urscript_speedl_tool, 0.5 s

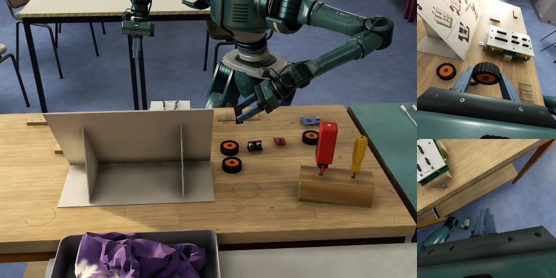R -268 696 1675, -9 91 -41, -98 0 22, 0. L 97 726 1293, -82 57 -5, -6 0 100, 57. Base. Camera 844, 0 54 84, 100 0 0

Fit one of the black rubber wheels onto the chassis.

speedl(in_tool([0.000, 0.000, 0.000, 0.00, 0.00, 0.00]), a=5) # right
rq_move(244) # right
speedl(in_tool([0.025, -0.001, 0.035, -0.12, 0.00, 0.09]), a=5) # left
rq_move(147) # left
set_base([0.013, -0.032, 0.143])
